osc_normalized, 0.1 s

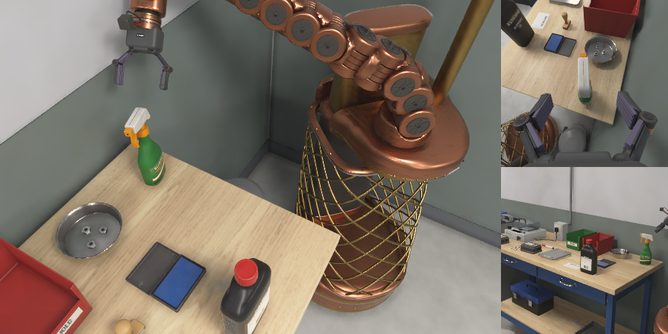R -24 -705 1159, 64 -30 -71, -42 -91 0, 96. Camera 718 -638 1706, -62 16 -77, 26 97 0

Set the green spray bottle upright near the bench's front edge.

[0.070, -0.032, -0.075, 0.000, 0.000, 0.000, -0.37]
